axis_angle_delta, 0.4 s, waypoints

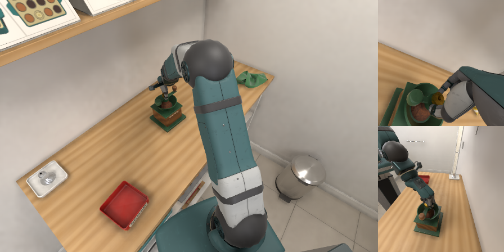R 700 1 179, 0 0 -100, 100 -2 0, 16, tips 16 25 123, 15 68 125, 6 44 71. Camera 10 145 803, 58 -23 -78, -37 -93 0

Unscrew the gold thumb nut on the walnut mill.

position: 0.0 0.0 0.0; rotation: 0.76 0.19 0.62 0.3; gripper: 0.0; thumb: -0.2 1.9 -0.5; index: 0.3 -2.1 -0.5; middle: 0.0 0.0 0.0
